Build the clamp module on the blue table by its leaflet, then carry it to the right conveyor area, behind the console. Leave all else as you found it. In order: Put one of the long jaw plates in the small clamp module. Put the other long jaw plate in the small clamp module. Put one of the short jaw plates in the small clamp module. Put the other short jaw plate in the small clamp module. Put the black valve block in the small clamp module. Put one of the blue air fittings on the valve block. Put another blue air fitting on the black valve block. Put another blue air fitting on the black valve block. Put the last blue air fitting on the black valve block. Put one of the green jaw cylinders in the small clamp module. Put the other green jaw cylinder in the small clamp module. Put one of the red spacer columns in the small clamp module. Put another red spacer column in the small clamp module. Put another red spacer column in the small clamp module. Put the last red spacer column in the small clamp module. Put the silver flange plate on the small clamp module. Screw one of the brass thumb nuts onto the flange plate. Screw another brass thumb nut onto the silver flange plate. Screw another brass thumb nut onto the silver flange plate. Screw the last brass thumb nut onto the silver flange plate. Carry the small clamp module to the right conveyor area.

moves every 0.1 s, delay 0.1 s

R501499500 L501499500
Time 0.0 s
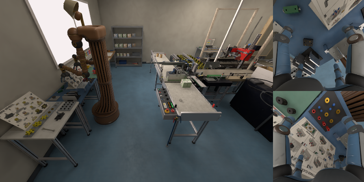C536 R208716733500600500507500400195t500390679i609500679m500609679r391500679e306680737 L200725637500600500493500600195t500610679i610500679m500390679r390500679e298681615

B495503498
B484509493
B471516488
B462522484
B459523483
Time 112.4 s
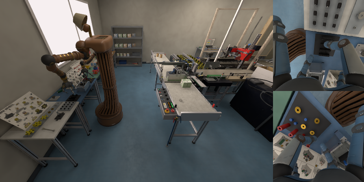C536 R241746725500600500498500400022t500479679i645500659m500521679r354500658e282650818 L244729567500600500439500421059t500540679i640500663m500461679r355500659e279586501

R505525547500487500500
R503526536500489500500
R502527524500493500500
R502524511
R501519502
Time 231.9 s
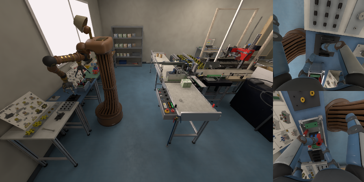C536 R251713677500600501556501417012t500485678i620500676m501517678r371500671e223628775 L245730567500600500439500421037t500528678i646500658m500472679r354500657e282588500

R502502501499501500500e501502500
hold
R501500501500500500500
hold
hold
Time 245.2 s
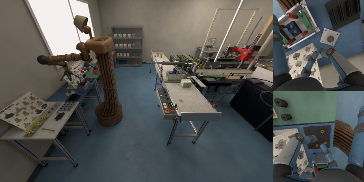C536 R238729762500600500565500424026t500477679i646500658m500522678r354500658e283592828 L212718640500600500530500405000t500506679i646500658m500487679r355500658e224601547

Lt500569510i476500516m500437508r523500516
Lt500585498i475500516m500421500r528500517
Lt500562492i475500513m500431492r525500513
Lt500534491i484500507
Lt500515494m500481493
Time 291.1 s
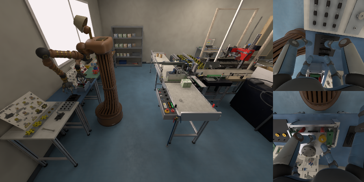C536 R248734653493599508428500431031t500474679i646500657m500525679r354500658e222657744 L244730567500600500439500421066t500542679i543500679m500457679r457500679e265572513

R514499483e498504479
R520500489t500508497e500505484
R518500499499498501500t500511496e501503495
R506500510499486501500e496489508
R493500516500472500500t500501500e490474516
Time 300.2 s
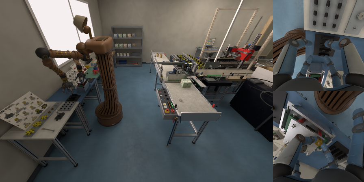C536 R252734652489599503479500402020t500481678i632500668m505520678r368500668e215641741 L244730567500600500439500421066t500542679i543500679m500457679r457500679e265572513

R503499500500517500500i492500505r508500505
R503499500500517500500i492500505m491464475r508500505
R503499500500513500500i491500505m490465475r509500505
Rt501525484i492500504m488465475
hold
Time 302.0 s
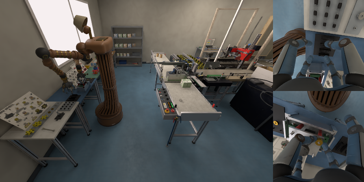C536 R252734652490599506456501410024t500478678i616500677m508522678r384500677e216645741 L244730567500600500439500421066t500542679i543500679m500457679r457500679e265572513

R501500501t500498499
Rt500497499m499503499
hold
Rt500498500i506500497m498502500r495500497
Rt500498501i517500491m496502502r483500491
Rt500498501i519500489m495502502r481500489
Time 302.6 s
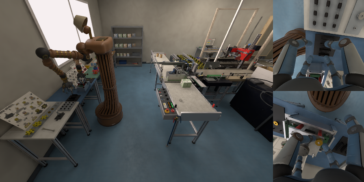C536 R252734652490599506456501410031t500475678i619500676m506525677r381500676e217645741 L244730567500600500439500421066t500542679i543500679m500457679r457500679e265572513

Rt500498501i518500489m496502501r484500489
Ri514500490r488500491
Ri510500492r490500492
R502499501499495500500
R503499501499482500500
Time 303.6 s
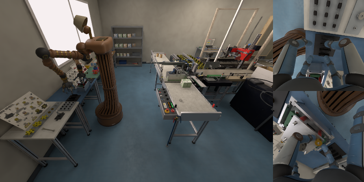C536 R253734652489599500506501400035t500473679i642500661m501527679r356500659e213635740 L244730567500600500439500421066t500542679i543500679m500457679r457500679e265572513

Rr499500499
Ri503500497
Rt500504500i505500495m500496500
hold
Rt500505500m500495500
Rt500505500m500495500
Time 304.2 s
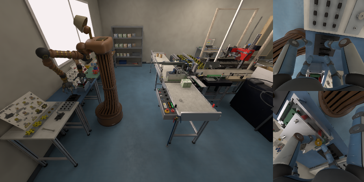C536 R253734652489599500507501400028t500476679i640500662m500524679r355500658e213635740 L244730567500600500439500421066t500542679i543500679m500457679r457500679e265572513

Rt500505500m500495500
Rt500503499m500495498
Rt500513492i503500498m500480488r504500504
Rt500522485i499500501m500467477r507500506
Rt500526482i495500504m500463472r508500506
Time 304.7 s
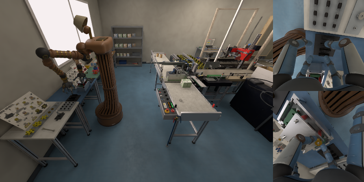C536 R253734652489599500506501400022t500480678i641500662m500521678r357500661e213635740 L244730567500600500439500421066t500542679i543500679m500457679r457500679e265572513

Rt500525483i491500507m500464473r508500506
Rt500523486i491500506m500466478r508500506
Rt500525484i494500505m500463474r508500505
Rt500524485i494500504m500465476r508500505
Ri492500505r508500505
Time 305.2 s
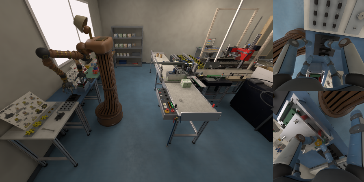C536 R253734652489599500506501400021t500480678i630500670m500521678r371500670e213635740 L244730567500600500439500421066t500542679i543500679m500457679r457500679e265572513

R500499501499503500500t500525484i494500504m499463474r508500505
R500499501499509500500r509500505
R500499500500514501500r508500504
R501499500500517501500e503511498
R501499500500517500500i501500499r504500502
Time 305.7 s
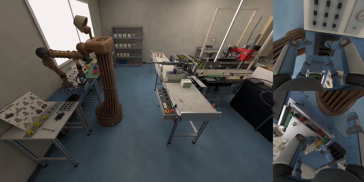C536 R252734652488599502487500401020t500480678i624500674m503520678r382500676e214639740 L244730567500600500439500421066t500542679i543500679m500457679r457500679e265572513

R502499501500516500500
R502499501500517500500i500500499m493464475
R503499500500517500500i498500501m491464475
R503499500500514500500i496500502m489465475e503508499
R503499500500507500500t501525484i495500503m488465475
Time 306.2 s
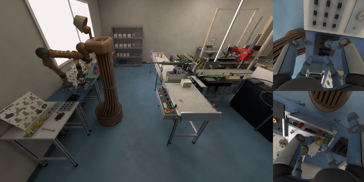C536 R252734652490599505457500410019t500480678i623500674m508519677r384500677e217645741 L244730567500600500439500421066t500542679i543500679m500457679r457500679e265572513

R503499500
Rt501525484m485465475
Rt501525484i499500500
Rt502525484m485465475
Rt502525484m484465475
Rt501516491m494476486
Rt500503498m498496498
Rt500499500m500501500
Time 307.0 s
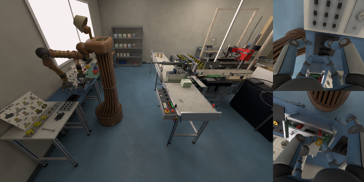C536 R252734652490599505456500410020t500480678i619500676m508520677r384500677e217645741 L244730567500600500439500421066t500542679i543500679m500457679r457500679e265572513

Rt500499500m499501500
Rt500499500m499502500
Rt500498499m499502499
Rt500496499m500504499
Rm500503500
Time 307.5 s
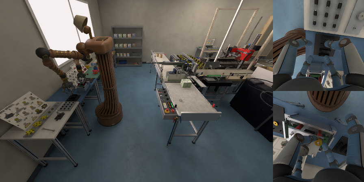C536 R253734652490599505456500410028t500476678i619500676m507523677r384500677e217646741 L245730567500600500439500421066t500542679i543500679m500457679r457500679e265572513

Ri510500495m497503501r489500494
Rt500499501i517500490m495502502r483500491
Rt500499501i519500487m495502501r480500488
Ri513500490m496502501r484500489
Ri511500491r487500490
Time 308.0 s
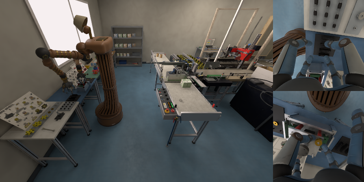C536 R253734652490599505456500410034t500473679i638500664m502527679r364500666e217646741 L244730567500600500439500421066t500542679i543500679m500457679r457500679e265572513

Ri508500494m498501500r491500493
R501499501500495500500r494500495
R501499501500482500500
R501500502500470500500
R501499502499467500500e492474499
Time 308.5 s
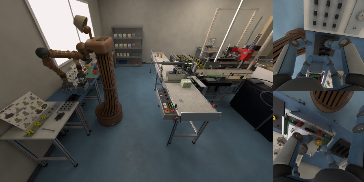C536 R252734652489599503481501402035t500473679i646500658m500528679r354500658e215641740 L244730567500600500439500421066t500542679i543500679m500457679r457500679e265572513

R501499502499472500500t500499500
R501499502500485500500
hold
hold
Rt500501500m500499500
Rt500504500m500496500
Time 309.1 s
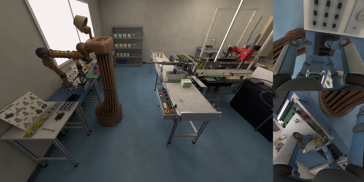C536 R253734652489599500507500400036t500472679i646500658m500527679r354500658e213635740 L244730567500600500439500421066t500542679i543500679m500457679r457500679e265572513

R502500502t500504500
Rt500504500m500495500
Rt500504500m500495500
Rt500504500m500500499
Rt500504500m500501499
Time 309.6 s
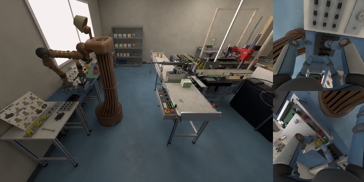C536 R253734652489599500507500400025t500478679i646500658m500524679r354500658e213635740 L244730567500600500439500421066t500542679i543500679m500457679r457500679e265572513

Rt500502498m500494497
Rt500512493i497500502m500477489r505500504
R501500501500506500500t500521486i494500505m500465478r507500506
R501499501500513500500t500525484i492500506m500461473r508500506
R501499501500516500500i492500506r508500506
R501499501500517500500t500523485i492500506m497464476r508500506
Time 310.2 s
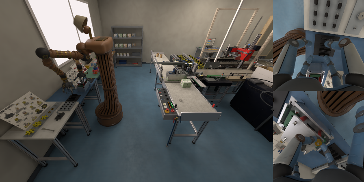C536 R253734652489599501494500400020t500481677i639500663m503521678r362500664e214639741 L244730567500600500439500421066t500542679i543500679m500457679r457500679e265572513

R501499501500517500500t500518489i492500505m495472483r508500505e503510501
R502499501500517500500t500520487i492500505m493468479r508500505
R502499501500517501500t500523485i492500505m492465476r508500505
R501499501500516501500t500524484i492500505m492463474r508500505
R502499501500511500500i491500505m490464475r509500505
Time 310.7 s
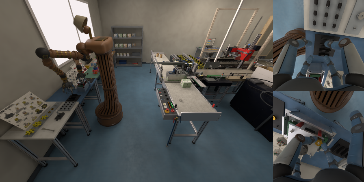C536 R253734652489599504462500407020t500481677i627500671m506520677r374500672e217645741 L244730567500600500439500421066t500542679i543500679m500457679r457500679e265572513

Rt501524484i492500504r508500504
Rt501524484i494500503m488464475
Rt501523485i495500502m488464475r504500502
hold
Rt501523485
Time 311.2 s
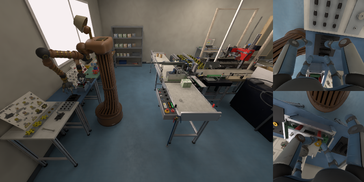C536 R253734652490599505456500410018t500482677i616500677m504520678r383500677e217647741 L245730567500600500439500421066t500542679i543500679m500457679r457500679e265572513

R501500501500500500500t501523485
Rt501523485
R499499502t502522486
Rt502522486
Rt502521486m495465476
Rt501511494m496482490
Rt500499500m499500500
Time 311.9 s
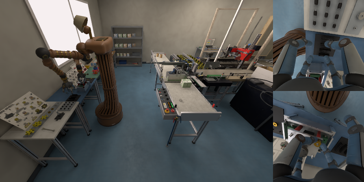C536 R254734652491599505456500410018t500482677i615500677m502520678r384500677e217647741 L245730567500600500439500421066t500542679i543500679m500457679r457500679e265572513

Rm499501500
Rt500499500m499501500
Rt500498499m499501499
Rt500497499m499502499
Rt500497499m498502499
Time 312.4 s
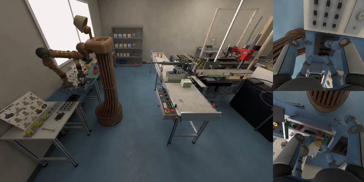C536 R253734652490599505456500410026t500478676i615500677m503524678r384500677e217647741 L244730567500600500439500421066t500542679i543500679m500457679r457500679e265572513

Rt500498500m498502499
Rm499501500
Rt500498502i513500494m500502501r487500493
Rt500497502i517500491m499502501r483500491
Ri517500490m499502501r479500487
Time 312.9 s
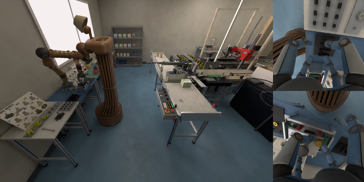C536 R253734652490599505456500410032t500475678i625500672m501526678r374500672e217647741 L244730567500600500439500421066t500542679i543500679m500457679r457500679e265572513

R501499502500491501500t500498501i516500489r484500489
R500499503500477501500i514500490r487500490
R499499503500469500500i511500492r492500493e492475500
R500499502500467500500t500499500
R501499502500476500500r498500498
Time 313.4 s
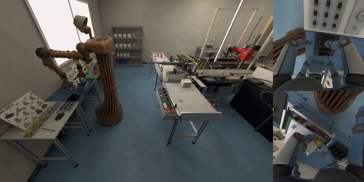C536 R253734652488599501498501400035t500473679i644500659m500527678r356500659e214638740 L244730567500600500439500421066t500542679i543500679m500457679r457500679e265572513

R501499501500490499500i502500498
Rr499500499
hold
hold
Rt500504500m500496500
R501500500
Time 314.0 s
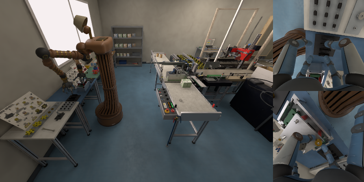C536 R253734652489599500507501400035t500473679i644500660m500527679r354500658e213636740 L244730567500600500439500421066t500542679i543500679m500457679r457500679e265572513

Rt500504500m500496500
Rt500504500m500495500
Rt500504500
Rt500499500m500499500
Rt500510494i500500499m500484491r503500503
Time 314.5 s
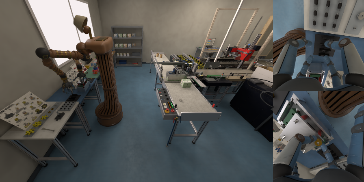C536 R253734652489599500506501400025t500478679i644500660m500523680r354500657e213636740 L244730567500600500439500421066t500542679i543500679m500457679r457500679e265572513

Rt500520488i497500503m500471481r506500505
R501499501499504501500t500526483i493500505m500463473r508500506
R501499501499511501500t500522486i492500506m499467477r508500506e502506501
R501499501500516500500t500518489i492500506m498472482r508500506
R501498501500517500500t500520488i492500505m496469480r508500505
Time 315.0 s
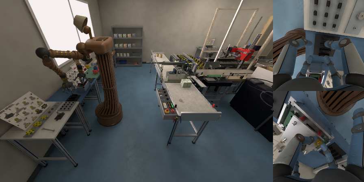C536 R253734652489599501492500400020t500480677i634500667m503520678r364500665e214639740 L244730567500600500439500421066t500542679i543500679m500457679r457500679e265572513

R501498501500517500500t500514492i492500505m495477486r508500505
R501499501500517500500t500511494i492500505m494482490r508500505
R501499501500517500500t500510495i492500505m493483491r508500505e503509499
R502499501500517500500t500512494i494500503m492481489r508500505
R502499501500512501500t501515492i498500501m492477487r508500504
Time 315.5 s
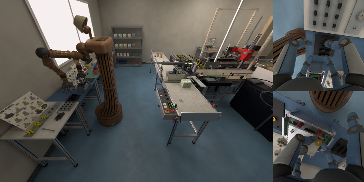C536 R253734652490599505460500408021t500480678i622500675m504520678r377500673e217645741 L244730567500600500439500421066t500542679i543500679m500457679r457500679e265572513

R501499501500505501500t501518489i499500500m492473483r508500504
Rt501519488i498500501m492470480
Rt501522486m492467477
R499499502t501523485i497500501m492465475
Rt501523485
Rt501522486m494466476
Rt500511494m496483490
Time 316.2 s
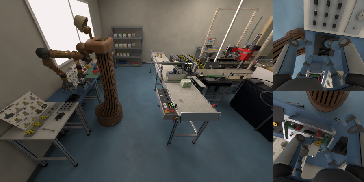C536 R253734652490599505456500410019t500481677i617500676m504520677r384500677e217647741 L245730567500600500439500421066t500542679i543500679m500457679r457500679e265572513

R499498502t500499500i501500500m500500501
Rm500501500
R500497501t500499500i501500500m499501500
R500491501t500499499m498501499
R501482501t500497499m499502499
R501471501i502500499m499503499r498500499
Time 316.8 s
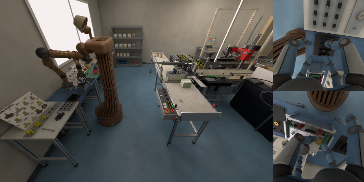C536 R253730652490599505456500410025t500478677i619500676m504523678r384500677e216645741 L244730567500600500439500421066t500542679i543500679m500457679r457500679e265572513

R501462502t500496501i514500492m498504500r485500492e493479501
R500467517500499499500t500496501i520500487m497504501r480500489
R498482538500498497500t500497501i519500487r480500488
R496499553499498497500t500498501i513500490r484500489
R496513558499497497500i508500493m499501501r490500492e521490567
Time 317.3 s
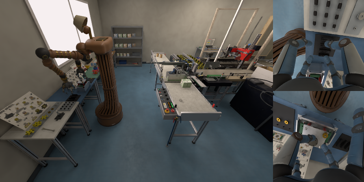C536 R251718666492600504458500409035t500473678i640500662m501527678r361500663e218636759 L244730567500600500439500421066t500542679i543500679m500457679r457500679e265572513

R497521556499497496500i505500496r494500495e526491564
R497523553499498496500i503500497r496500496e530491561
R497523553500498497500
R497524553500497497500
R496524554499497497500r496500496
